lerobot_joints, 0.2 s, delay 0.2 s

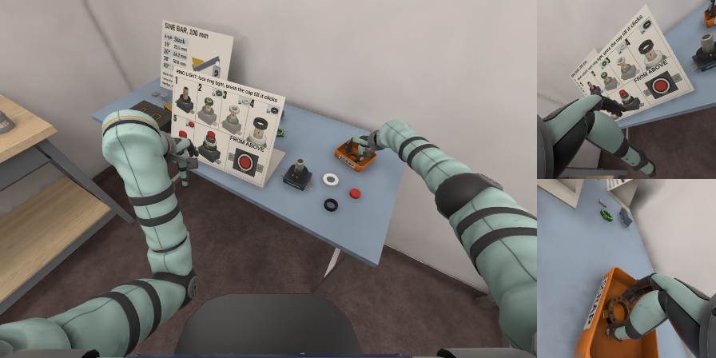R joints 57 36 -49 33 97 -47 -16, 651 -324 878, 0 0 -100, 93 36 0, 46, tips 13 8 105, 18 67 106, 3 67 105. L joints 28 -8 6 129 56 -156 62, 432 193 1064, 0 0 -100, -100 0 0, 81, tips 13 10 103, 18 -89 104, 3 -90 105. Torso joints 339. Base. Head 0 50. Camera 91 -1 1462, 61 0 -79, 0 -100 0
{"right_j1.pos": 57.1, "right_j2.pos": 36.4, "right_j3.pos": -49.0, "right_j4.pos": 32.5, "right_j5.pos": 97.2, "right_j6.pos": -46.5, "right_j7.pos": -16.4, "right_grip.pos": 57, "right_thumb_x.pos": 13.3, "right_thumb_y.pos": 8.3, "right_thumb_z.pos": 104.6, "right_index_x.pos": 17.6, "right_index_y.pos": 67.4, "right_index_z.pos": 105.6, "right_middle_x.pos": 3.1, "right_middle_y.pos": 66.9, "right_middle_z.pos": 105.5, "left_j1.pos": 28.5, "left_j2.pos": -7.8, "left_j3.pos": 6.1, "left_j4.pos": 129.4, "left_j5.pos": 56.2, "left_j6.pos": -156.3, "left_j7.pos": 62.2, "left_grip.pos": 100, "left_thumb_x.pos": 12.7, "left_thumb_y.pos": 10.3, "left_thumb_z.pos": 103.3, "left_index_x.pos": 17.8, "left_index_y.pos": -89.0, "left_index_z.pos": 104.3, "left_middle_x.pos": 3.4, "left_middle_y.pos": -89.5, "left_middle_z.pos": 105.2, "t1.pos": 339.4, "forward.pos": 0.0, "left.pos": 0.0, "turn_left.pos": 0.0, "pan.pos": -0.1, "tilt.pos": 50.0}

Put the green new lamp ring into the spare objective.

{"right_j1.pos": 57.1, "right_j2.pos": 36.4, "right_j3.pos": -49.0, "right_j4.pos": 32.5, "right_j5.pos": 97.2, "right_j6.pos": -46.5, "right_j7.pos": -16.4, "right_grip.pos": 70, "right_thumb_x.pos": 13.3, "right_thumb_y.pos": 5.0, "right_thumb_z.pos": 104.5, "right_index_x.pos": 17.6, "right_index_y.pos": 73.0, "right_index_z.pos": 105.5, "right_middle_x.pos": 3.2, "right_middle_y.pos": 73.5, "right_middle_z.pos": 105.5, "left_j1.pos": 28.5, "left_j2.pos": -7.8, "left_j3.pos": 6.1, "left_j4.pos": 129.4, "left_j5.pos": 56.2, "left_j6.pos": -156.3, "left_j7.pos": 62.2, "left_grip.pos": 100, "left_thumb_x.pos": 12.7, "left_thumb_y.pos": 10.3, "left_thumb_z.pos": 103.3, "left_index_x.pos": 17.8, "left_index_y.pos": -89.0, "left_index_z.pos": 104.3, "left_middle_x.pos": 3.4, "left_middle_y.pos": -89.5, "left_middle_z.pos": 105.2, "t1.pos": 339.4, "forward.pos": 0.0, "left.pos": 0.0, "turn_left.pos": 0.0, "pan.pos": -0.1, "tilt.pos": 50.0}
